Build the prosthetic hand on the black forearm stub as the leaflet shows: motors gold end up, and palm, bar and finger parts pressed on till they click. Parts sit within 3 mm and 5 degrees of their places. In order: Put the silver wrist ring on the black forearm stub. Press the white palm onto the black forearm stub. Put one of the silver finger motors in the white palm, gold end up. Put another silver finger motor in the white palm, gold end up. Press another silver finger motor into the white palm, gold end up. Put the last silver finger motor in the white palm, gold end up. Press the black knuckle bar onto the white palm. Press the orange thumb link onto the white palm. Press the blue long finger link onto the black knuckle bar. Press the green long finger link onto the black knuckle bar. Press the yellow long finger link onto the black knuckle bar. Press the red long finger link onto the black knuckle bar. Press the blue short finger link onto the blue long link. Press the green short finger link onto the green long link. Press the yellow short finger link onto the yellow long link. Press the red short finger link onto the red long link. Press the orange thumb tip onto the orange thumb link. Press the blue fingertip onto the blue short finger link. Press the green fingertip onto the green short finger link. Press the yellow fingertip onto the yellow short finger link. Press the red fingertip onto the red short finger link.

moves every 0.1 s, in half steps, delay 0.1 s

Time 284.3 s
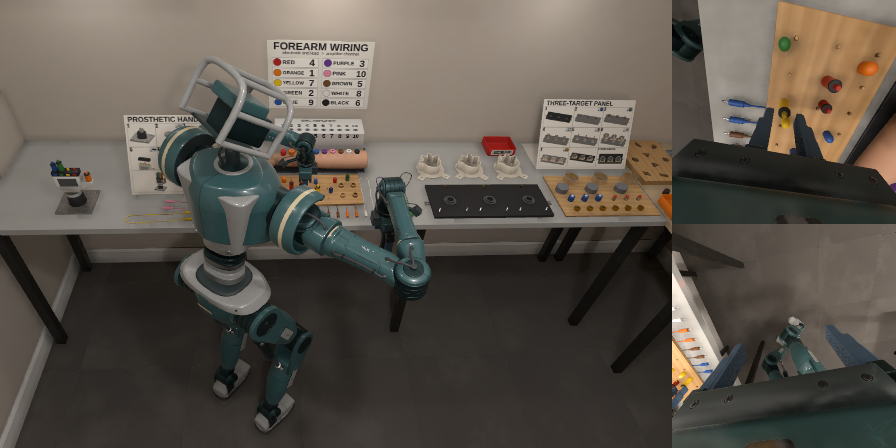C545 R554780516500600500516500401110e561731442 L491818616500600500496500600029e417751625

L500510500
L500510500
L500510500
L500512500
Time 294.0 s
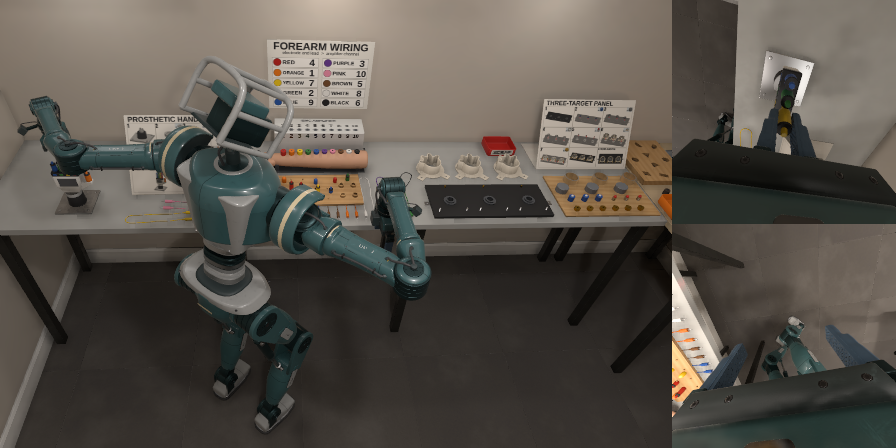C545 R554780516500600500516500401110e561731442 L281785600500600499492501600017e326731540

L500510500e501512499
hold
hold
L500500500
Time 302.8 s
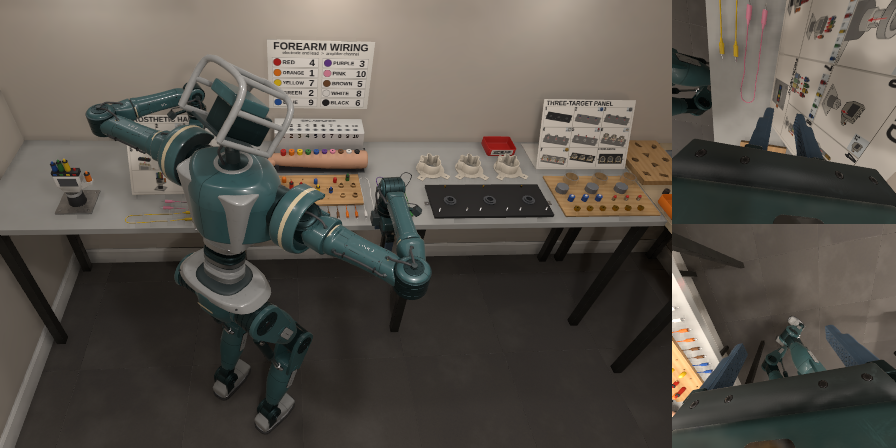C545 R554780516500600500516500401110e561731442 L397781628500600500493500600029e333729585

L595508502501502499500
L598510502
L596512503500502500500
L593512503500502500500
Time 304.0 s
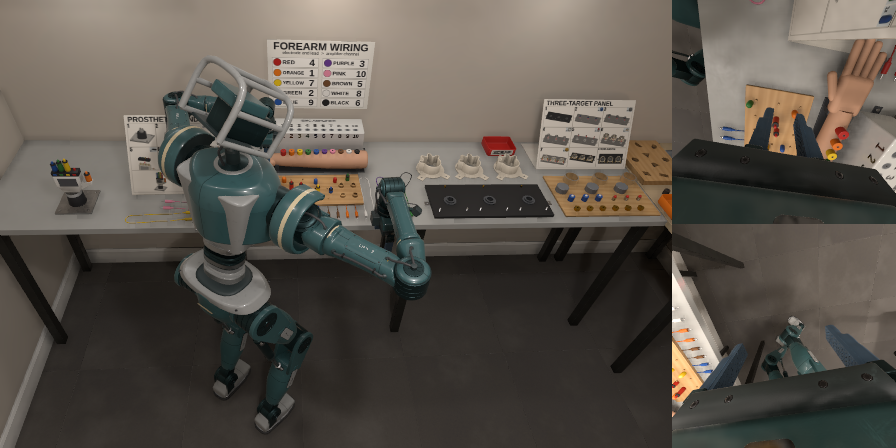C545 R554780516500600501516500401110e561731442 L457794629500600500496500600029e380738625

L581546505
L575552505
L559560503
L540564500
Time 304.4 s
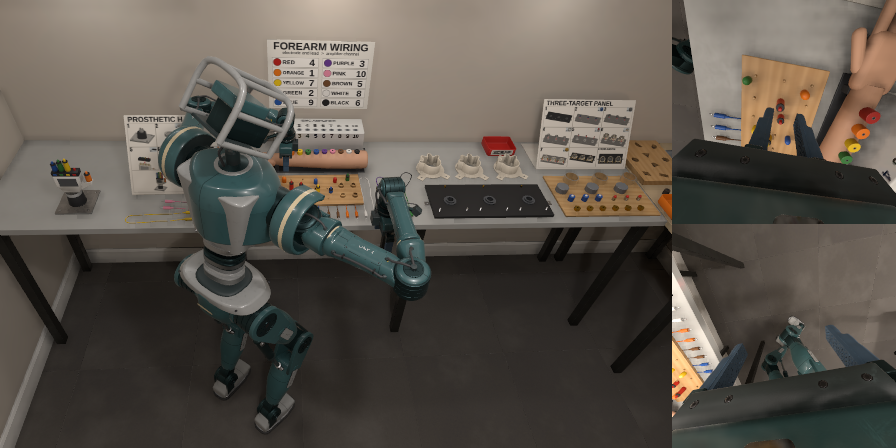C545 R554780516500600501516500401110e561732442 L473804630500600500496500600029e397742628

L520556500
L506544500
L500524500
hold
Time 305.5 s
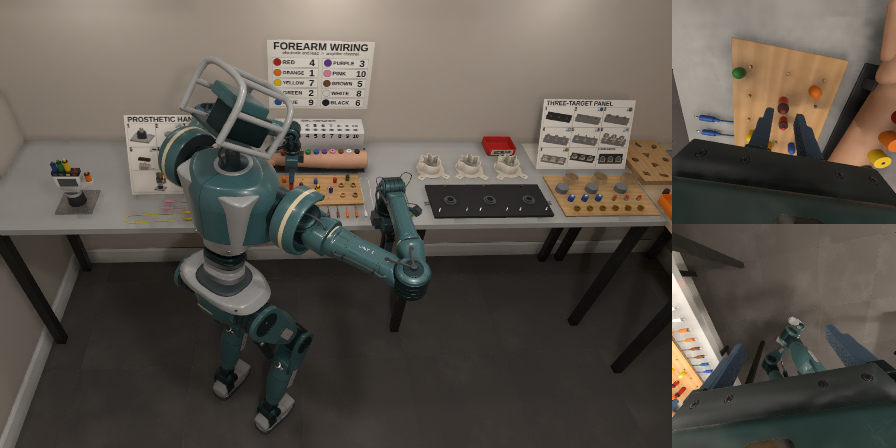C545 R554780516500600500516500401110e561732442 L477816630500600500496500600029e403749627

L499508499
L499510499
L499510499
L500510500
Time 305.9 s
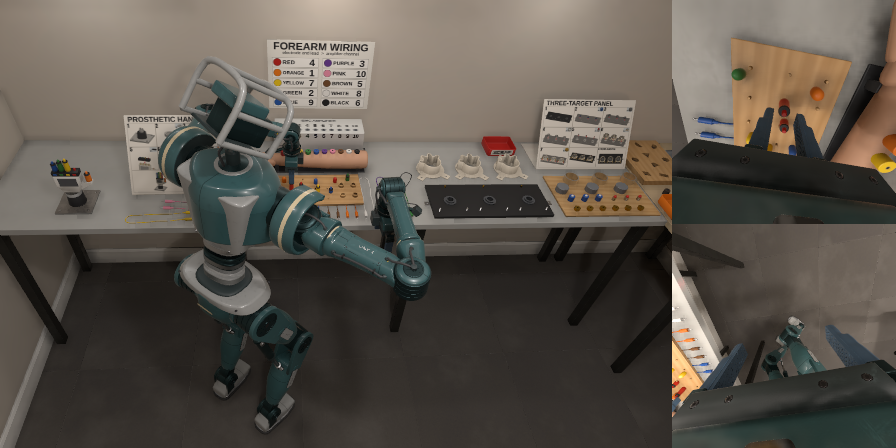C545 R554780516500600500516500401110e561732442 L477818630500600500496500600029e403749627

L499512501
L499512501
L500510500
L500510500
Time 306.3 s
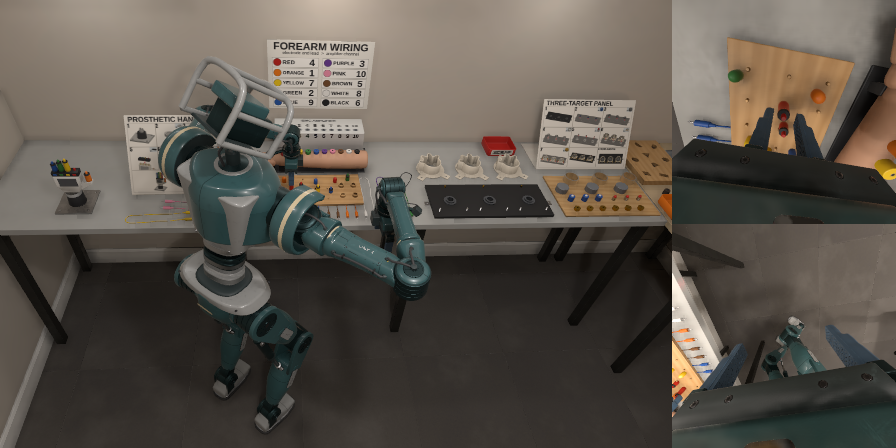C545 R554780516500600500516500401110e561732442 L477820630500600500496500600029e403750627

L500510500
L500512500
L500512500
L500512500
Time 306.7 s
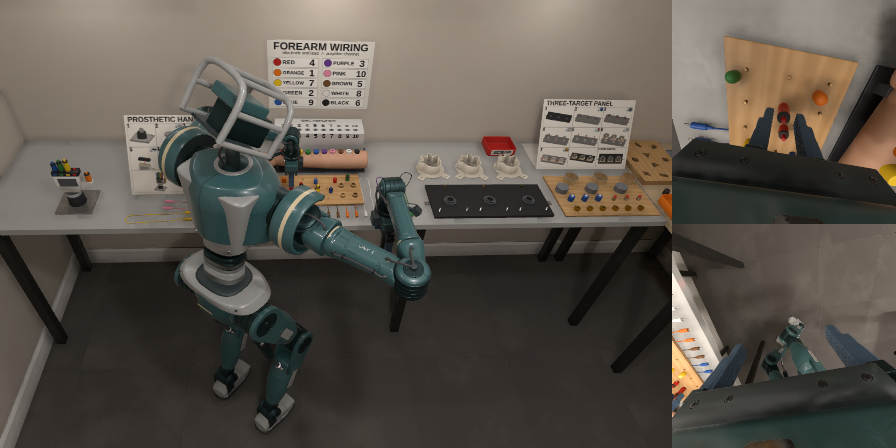C545 R554780516500600500516500401110e561732442 L477822630500600500496500600029e403751626

L500510500
L500510500
L500510500
L500512500
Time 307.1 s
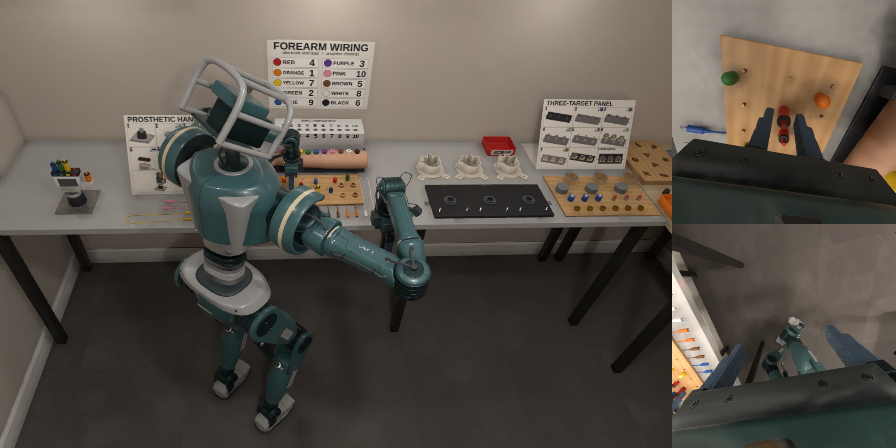C545 R554780516500600500516500401110e561732442 L477825630500600500496500600029e404752626

L500510500
L500510500
L499508499
L497506500
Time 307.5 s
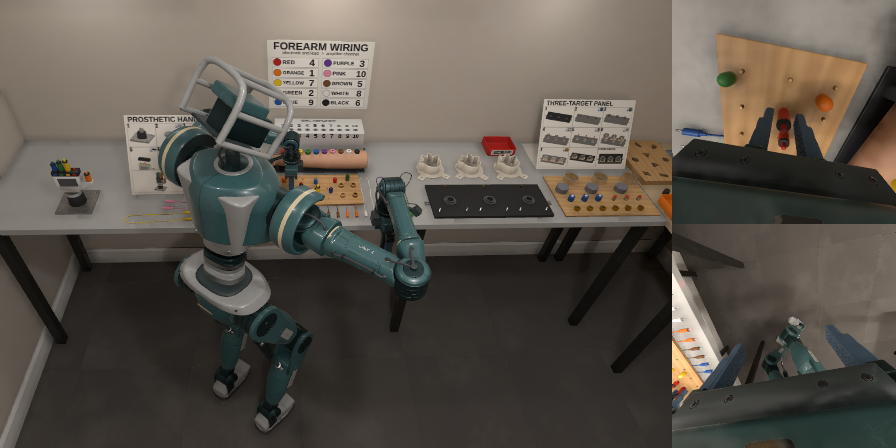C545 R554780516500600500516500401110e561732442 L477827630500600500496500600029e404753626

hold
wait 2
L500500500500500500471
hold
hold
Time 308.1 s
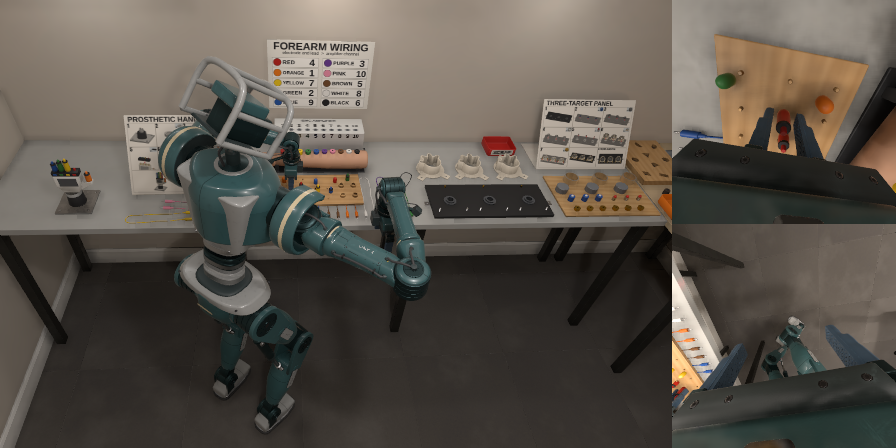C545 R554780516500600500516500401110e561732442 L476827630500600500496500600028e404754626

hold
hold
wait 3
L501496499
L501490499
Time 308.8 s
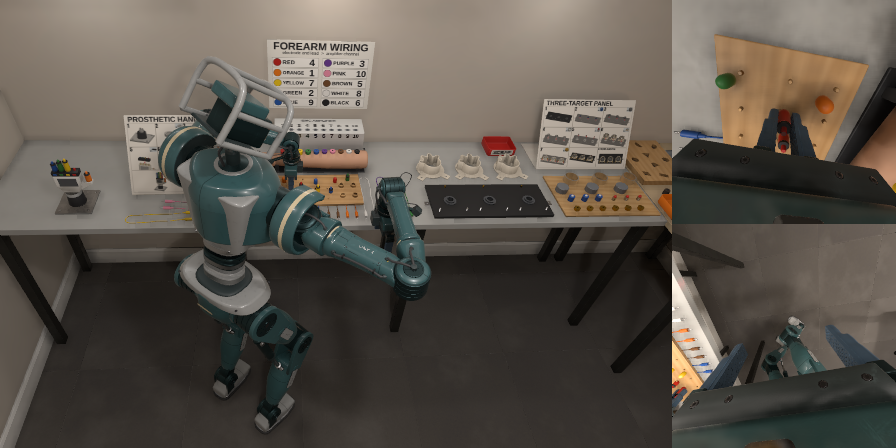C545 R554780516500600500516500401110e561732442 L476827630500600500496500600017e404754626

L503482500
L500478500
L500476500
L500476500
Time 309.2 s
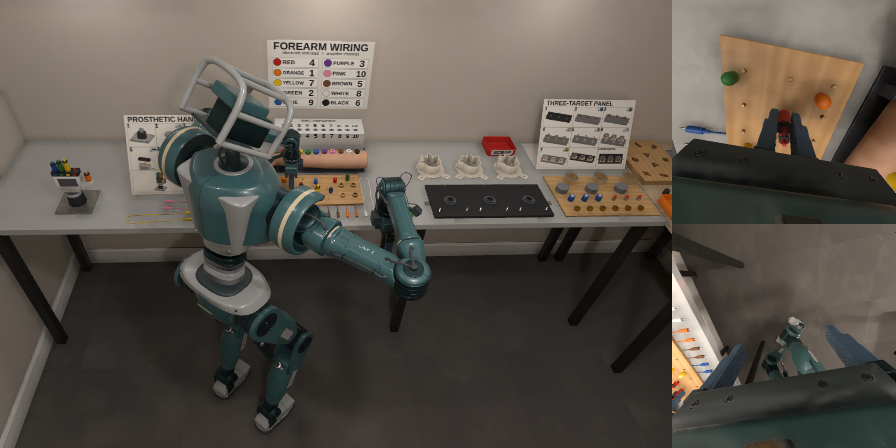C545 R554780516500600500516500401110e561732442 L477824630500600500496500600017e403752626

L501480501
L500486500
L500480500
L500466500
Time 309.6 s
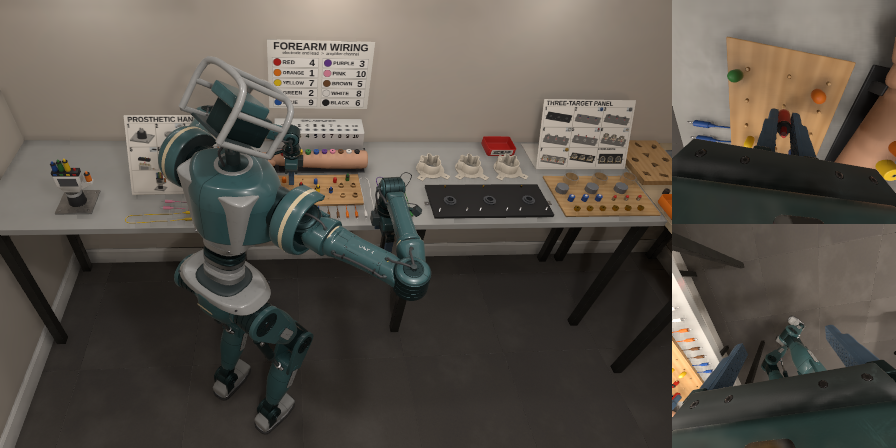C545 R554780516500600500516500401110e561732442 L477820630500600500496500600017e403751627

L494446500
L480434500
L455438497
L434448495
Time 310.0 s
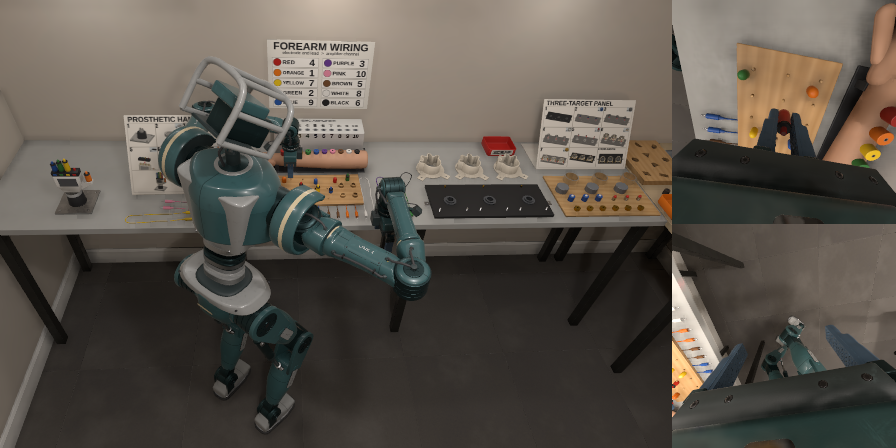C545 R554780516500600500516500401110e561732442 L475810630501600500496500600017e400746628

L419456495
L412462497
L410464497
L408466495
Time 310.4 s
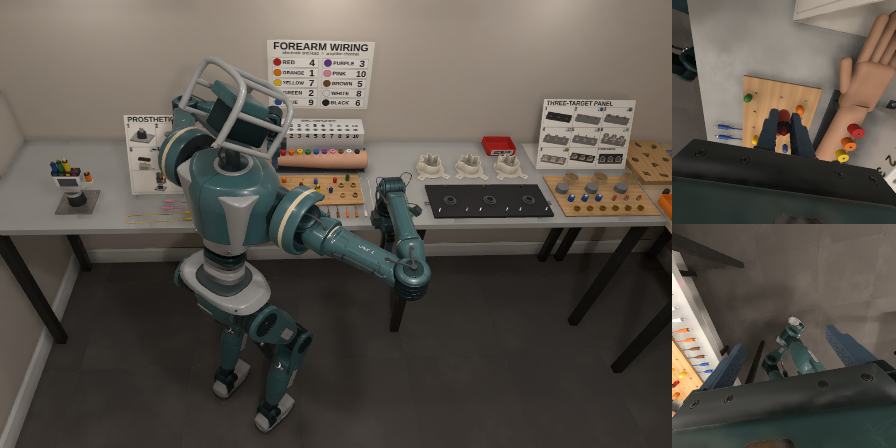C545 R554780516500600501516500401110e561732442 L459800629501600500496500600017e384741626

L410468494
L411468495e415472460
L411470498
L409470499
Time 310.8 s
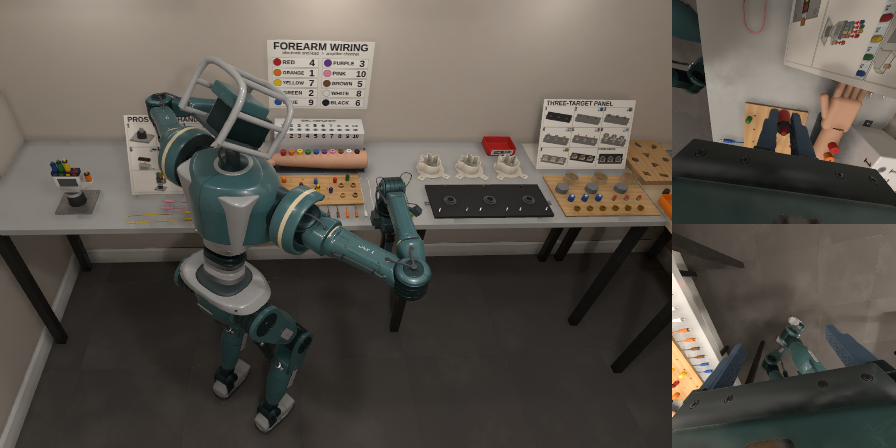C545 R554780516500600500516500401110e561731442 L439792628501600500496500600017e365736619

L408470498
L407470497
L408472495
L410474497
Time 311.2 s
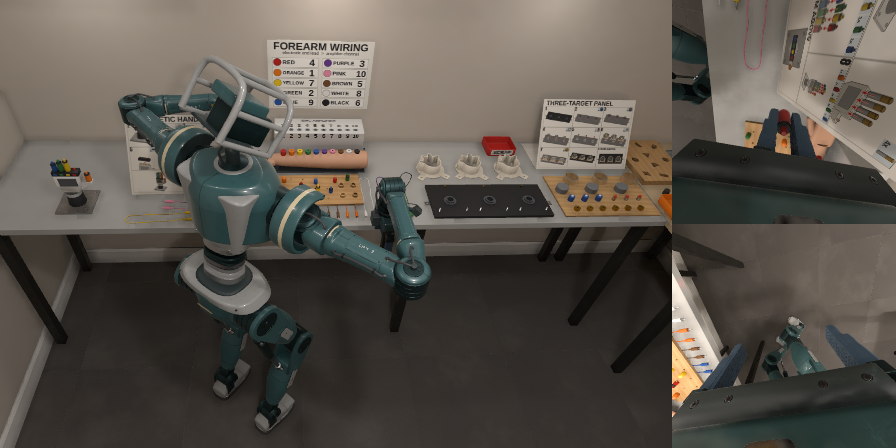C545 R554780516500600500516500401110e561731442 L420786628501600500496500600017e348732606

L407476499
L405480501
L405486498
L407488494e461496418
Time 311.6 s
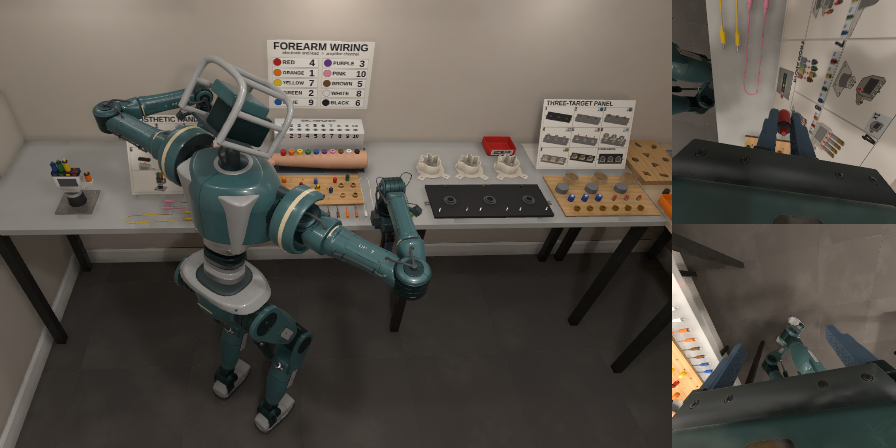C545 R554780516500600501516500401110e561731442 L400781627501600500496500600017e335729589

L405488489
L405490487
L407492482
L410494480500498500500
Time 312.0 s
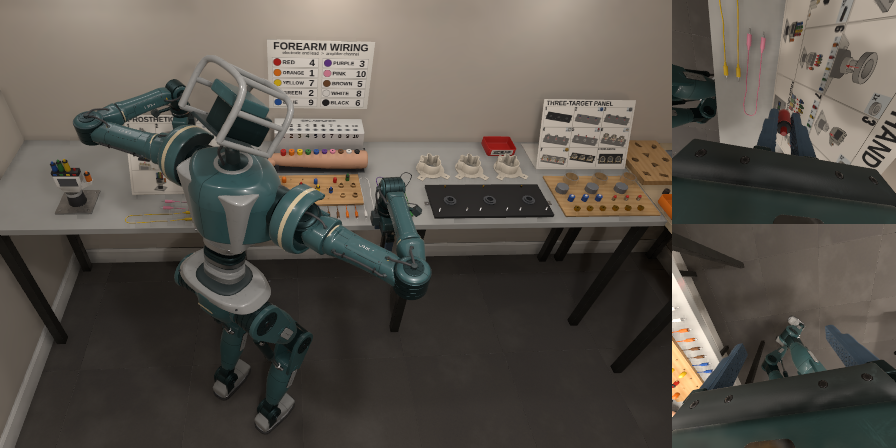C545 R554780516500600500516500401110e561731442 L379778625501600500496500600017e328728571

L407494477500496500500e491504422
L405494473
L407496474499498501500
L410498477499498501500
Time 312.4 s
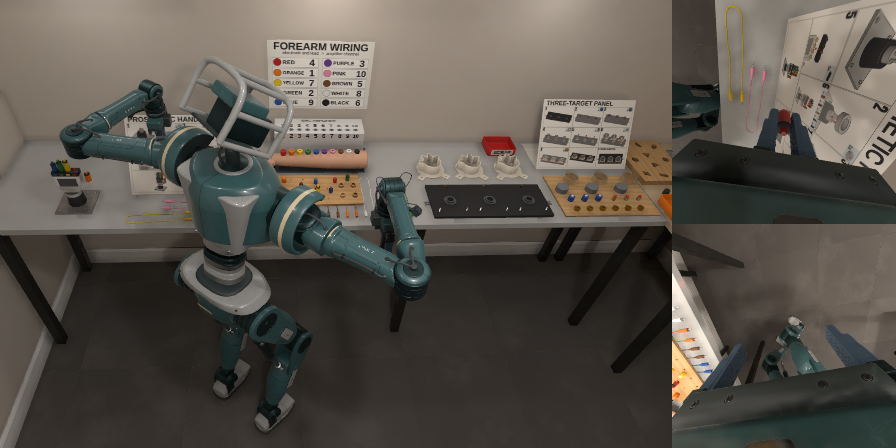C545 R554780516500600501516500401110e561732442 L359777621501600500494500600017e325728554

L411500475500496500500e503504446
L410500474501496501500
L407502471
L407504471499498501500e506500463
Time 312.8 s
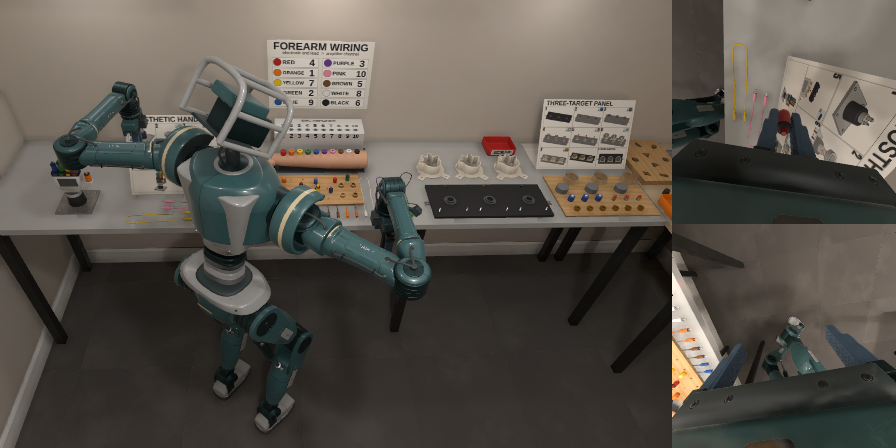C545 R554780516500600501516500401110e561731442 L340777615501600500492500600017e326728542

L405504473
L404504474
L405506473e503506483
L405506473
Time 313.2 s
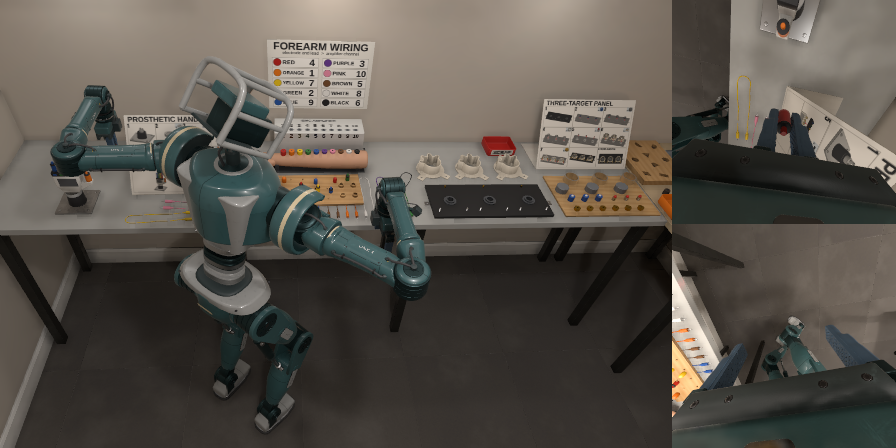C545 R554780516500600501516500401110e561731442 L320777609501600500491501600017e327728535

L408506473
L412504474
L420504475
L429506480e499506510
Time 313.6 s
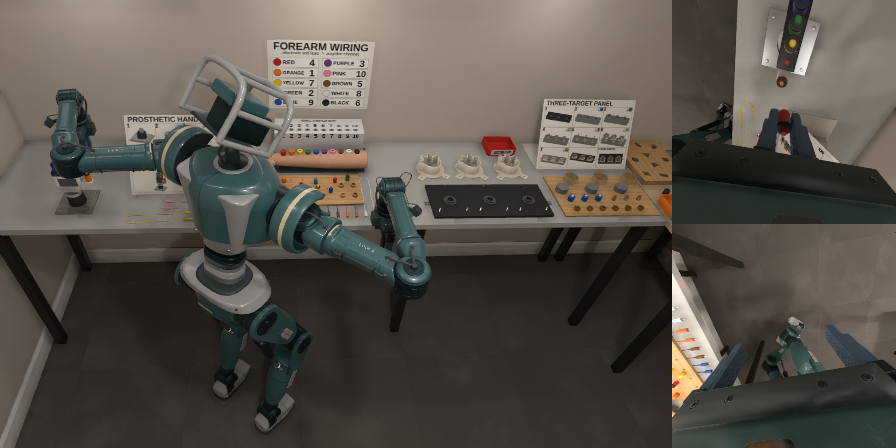C545 R554780516500600500516500401110e561731442 L300779603501600500491501600017e327728534

L445504484
L462502490
L479500496
hold
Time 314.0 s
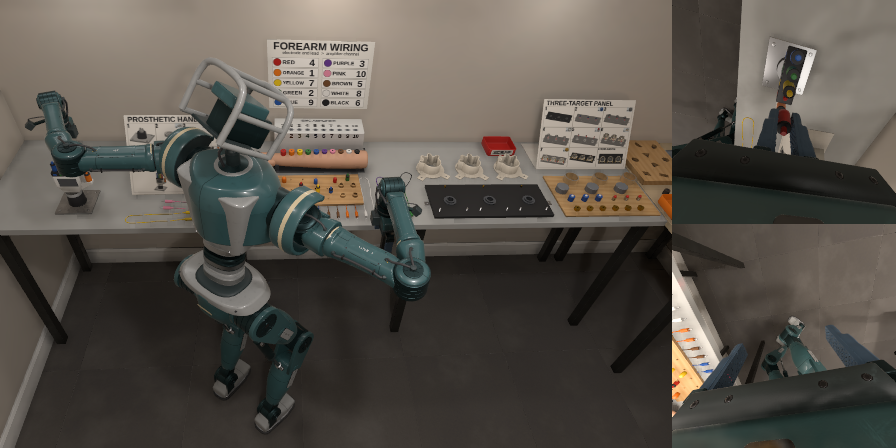C545 R554780516500600501516501401110e561732442 L288779600501600500491500600017e327729536

hold
hold
hold
L500502500
L497506500
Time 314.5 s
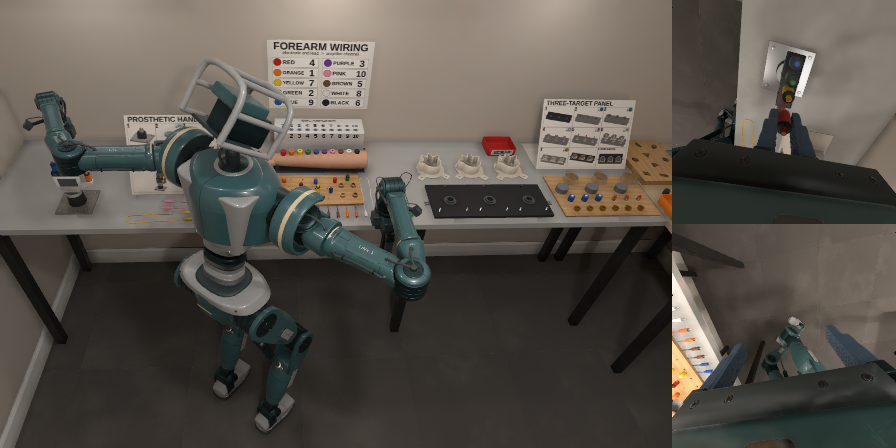C545 R554780516500600501516500401110e561732442 L287780600500600499491501600017e327729537

L496512501
L496516501
L497520500
L497522500
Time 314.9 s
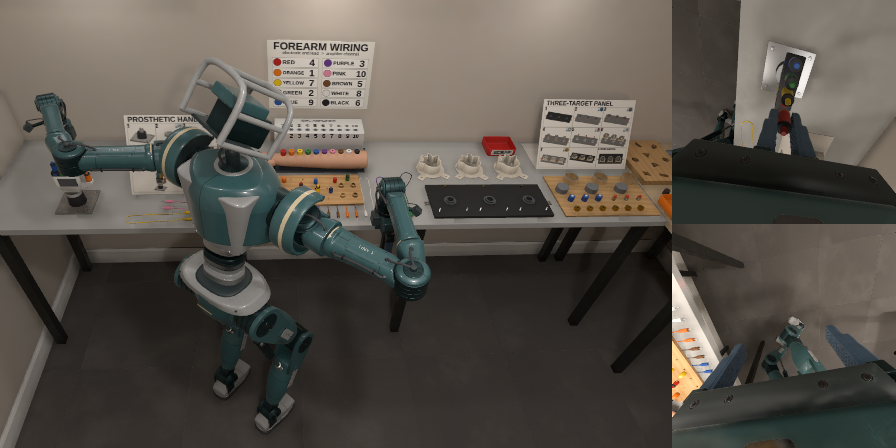C545 R554780516500600500516500401110e561732442 L286782600501600499491501600017e327729537

L497520500
L499518499
L499514499
L500510500
